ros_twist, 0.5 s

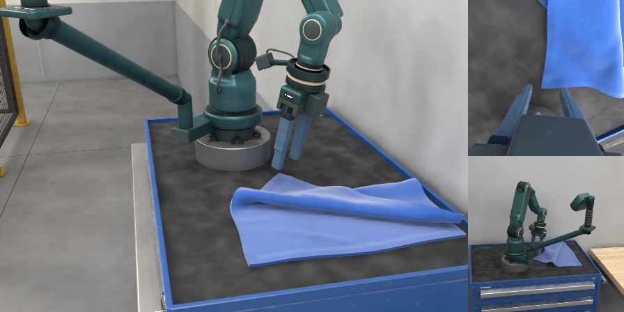R 139 -38 44, -20 2 -98, -11 -99 0, 44. Camera 505 -760 391, -51 77 -39, 83 55 0

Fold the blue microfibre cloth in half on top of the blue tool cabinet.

twist: {linear: {x: 0.007, y: -0.006, z: -0.048}, angular: {x: 0.00, y: 0.00, z: 0.02}}
gripper: {position: 0.028}
